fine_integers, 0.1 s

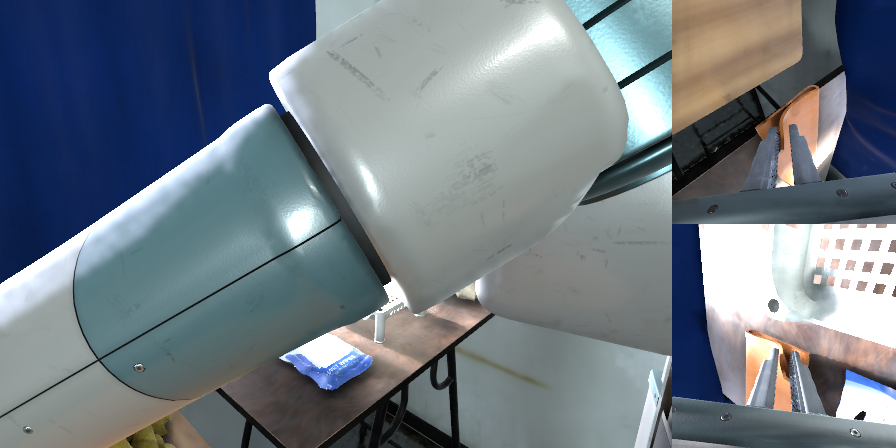R 622 -221 34, 55 7 -83, -82 22 -53, 16. L 672 5 35, 30 -68 -67, 79 -21 58, 16. Base. Camera 70 454 461, 47 -84 -27, -87 -49 1
62211,-22058,3427,-16492,20241,-4261,1586,67217,469,3523,19612,12082,-1359,1580,0,0,0

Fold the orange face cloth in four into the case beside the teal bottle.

61898,-22034,3915,-16491,20244,-4257,1586,67092,822,3908,19612,12079,-1357,1579,1,0,-1
